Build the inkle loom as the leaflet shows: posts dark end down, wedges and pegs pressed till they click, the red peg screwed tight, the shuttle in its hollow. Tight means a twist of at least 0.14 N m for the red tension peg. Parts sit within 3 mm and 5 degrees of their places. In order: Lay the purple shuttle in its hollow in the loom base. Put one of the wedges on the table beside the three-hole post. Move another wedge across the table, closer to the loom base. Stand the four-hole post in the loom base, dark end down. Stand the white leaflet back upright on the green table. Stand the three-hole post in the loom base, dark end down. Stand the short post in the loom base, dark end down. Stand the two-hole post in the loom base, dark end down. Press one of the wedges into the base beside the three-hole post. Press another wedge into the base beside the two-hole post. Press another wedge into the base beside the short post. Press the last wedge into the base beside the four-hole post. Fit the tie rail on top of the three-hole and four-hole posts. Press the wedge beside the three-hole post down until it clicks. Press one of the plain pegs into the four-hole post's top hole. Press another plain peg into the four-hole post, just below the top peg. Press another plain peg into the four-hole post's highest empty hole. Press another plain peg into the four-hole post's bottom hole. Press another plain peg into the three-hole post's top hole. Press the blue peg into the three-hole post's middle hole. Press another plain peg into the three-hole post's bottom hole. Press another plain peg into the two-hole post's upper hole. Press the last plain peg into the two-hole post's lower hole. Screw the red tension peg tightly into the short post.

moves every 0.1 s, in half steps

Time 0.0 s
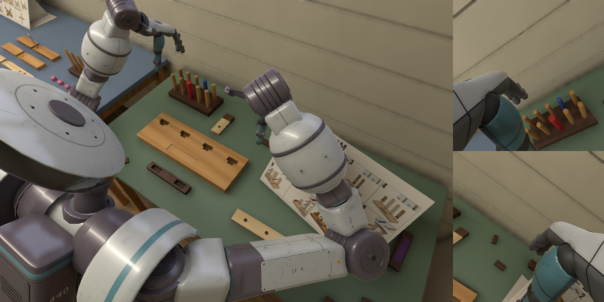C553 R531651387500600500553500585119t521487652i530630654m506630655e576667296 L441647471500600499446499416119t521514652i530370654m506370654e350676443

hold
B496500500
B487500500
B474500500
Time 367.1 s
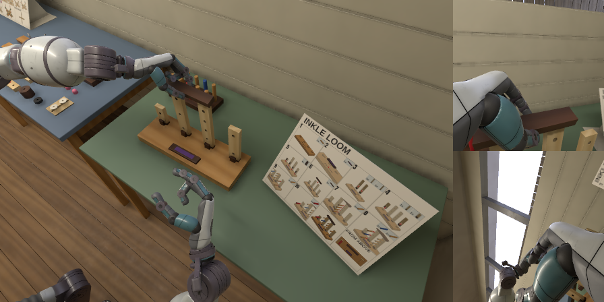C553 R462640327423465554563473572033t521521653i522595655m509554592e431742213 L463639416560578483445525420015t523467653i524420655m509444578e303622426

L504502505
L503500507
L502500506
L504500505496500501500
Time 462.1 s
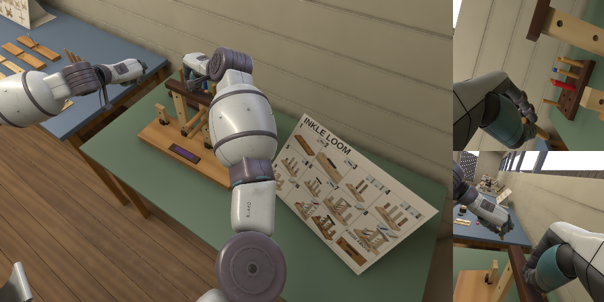C553 R468639417470594519460470586000t519557650i526567656m509556579e507621277 L411655448486574566416526452004t522455652i533436653m509426655e291636360

Re500516500 L539522398519532506500e463516469
L543530398518532504500
L546534401520530503500
L547538403523530504500
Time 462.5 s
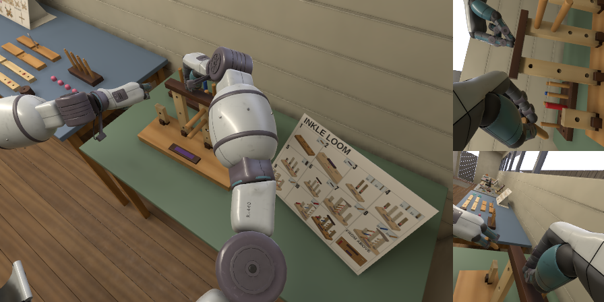C553 R468639417470594519460470586000t518557650i526567656m509556579e507621277 L419658427499562578407528476004t522455653i533436653m509426655e284638354

L549540409523532504500i500503499m499512494
L551540413523532504500
L553542418523530504500
Re501514502 L553544425526530505500e507508506
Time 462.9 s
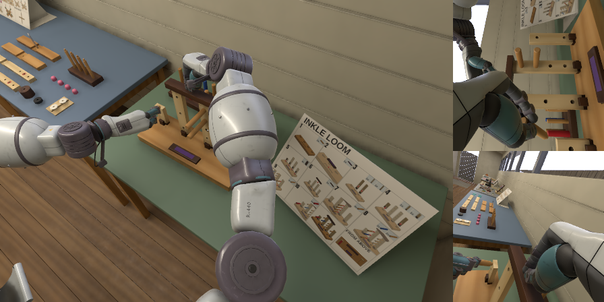C553 R468639417470594519460470586000t518557650i526567656m509556579e507621277 L429664408515548586404528501004t522455653i533436653m508426654e282638353

L552542434527530505500
L552542440527528505500
L553542448528526507500
L553544454529526508500
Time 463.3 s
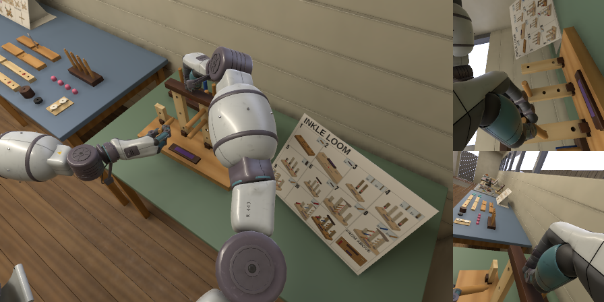C553 R468639417471594519460470586000t518557650i526567656m509556579e507621277 L439669395528533590405523522004t522455653i533437653m508426654e286639356

L551544460531526508500
L552542461530526506500
L552542463530526506500t499486495i499501499
L550542468528524507500
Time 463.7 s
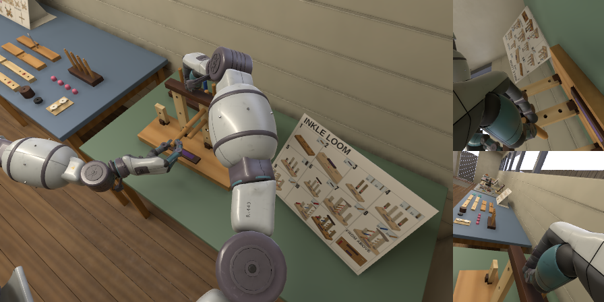C553 R468639417471594519460470586000t518557650i526567656m509556579e507621277 L451676384545513588411510544004t522455653i533437653m508426654e293640362

L547536478526520505500
L545530489519516506500e539498530
L535520508512510504500
L526510524
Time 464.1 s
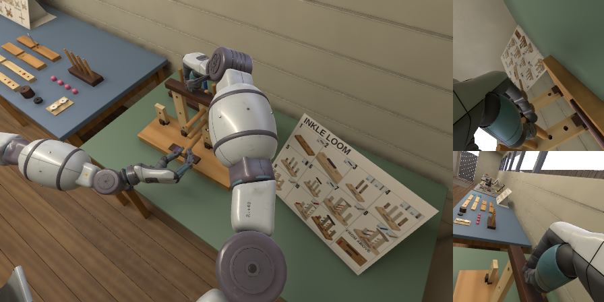C553 R469639417471594519460470586000t519557650i526567656m509556579e507621277 L459681380554502584416500554004t522455652i533436653m508426654e301640367

L515510522
hold
hold
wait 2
Lt498486495i500502500m500513494
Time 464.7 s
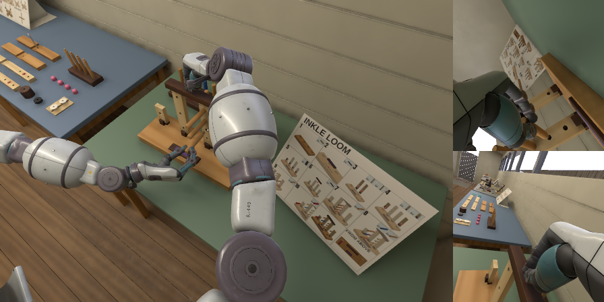C553 R469639417471594519460470586000t519557650i526567656m509556579e507621277 L461681382555502584416499555004t522455652i533436653m508426654e303640368

L503502507
hold
hold
hold
hold
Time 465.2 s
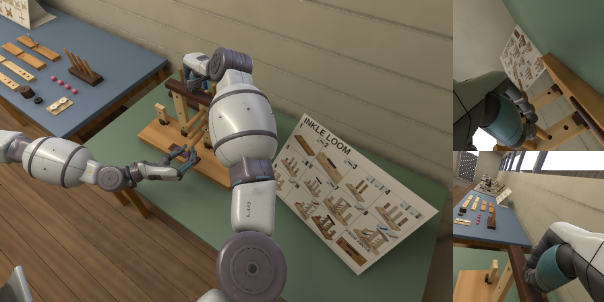C553 R469639417470594519460470586000t519557650i526567656m509556579e507621277 L461680383555502584416499555004t522455653i533436653m509426654e303640368

L504508511498502501500
L506512515
L506512517500502500500
L506512515500502500500
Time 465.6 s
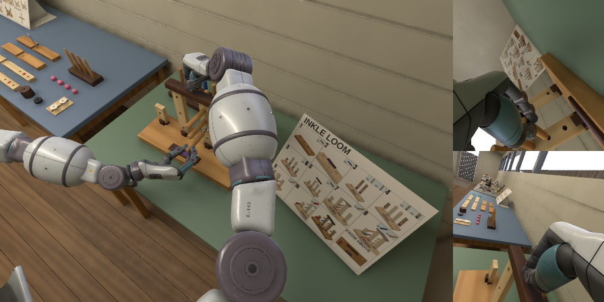C553 R469639417471594519460470586000t519557650i526567656m509556579e507621277 L462681384556502583417499556004t522455653i533436653m509426654e303640368

L506510515
L507508512498502501500
L506508511t497486496i499500500
L506506511
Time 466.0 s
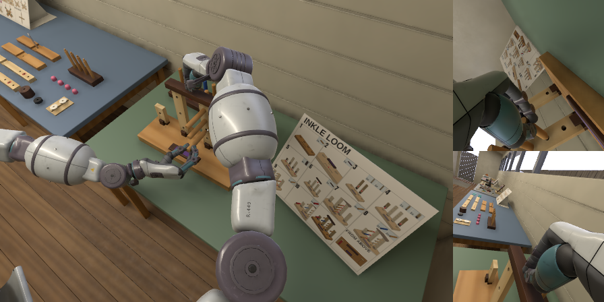C553 R469639417471594519460470586000t518557650i526567656m509556579e507621277 L463682385557502582418499557004t522455653i533436653m509426654e303640368

L504506511
L505506513500500500500
L505508513
L507508512
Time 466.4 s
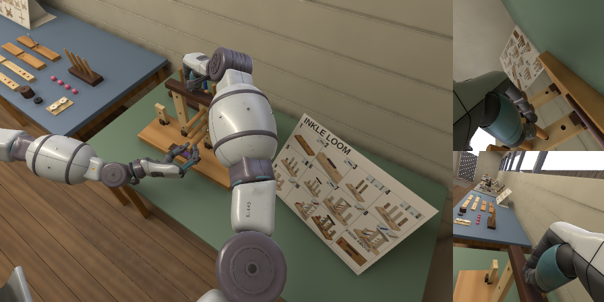C553 R468639417471594519460470586000t518557650i526567656m509556579e507621277 L463682386557502582418499557004t521455653i533436653m509426654e304640369

L507506514
L503506507
hold
hold
